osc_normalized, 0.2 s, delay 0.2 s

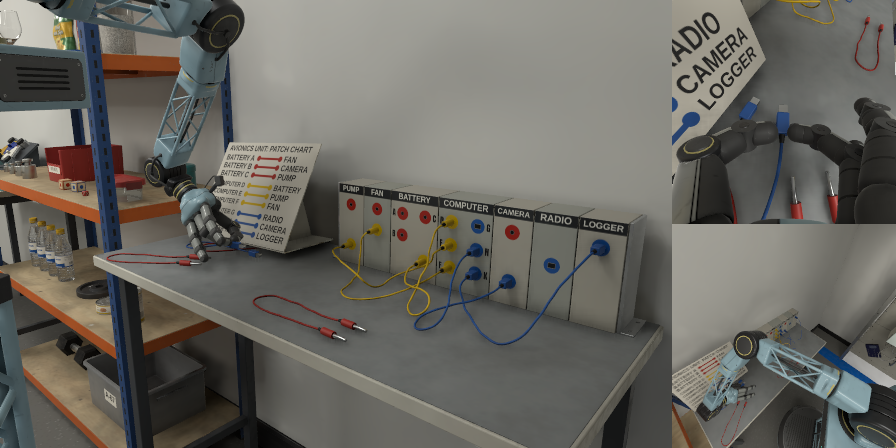R 674 -51 45, -14 -76 -63, -98 4 17, 10, tips 0 -19 158, 30 94 177, 0 14 160, -30 100 174. Base. Camera -469 -713 412, 92 31 -24, 32 -95 -1

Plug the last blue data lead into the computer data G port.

[-0.002, 0.022, 0.242, 0.001, -0.004, 0.032, 1.00, 0.000, 0.009, -0.006, 0.000, 0.010, -0.003, 0.000, -0.013, -0.011, 0.000, -0.013, 0.005, 0.000, 0.000, 0.000]
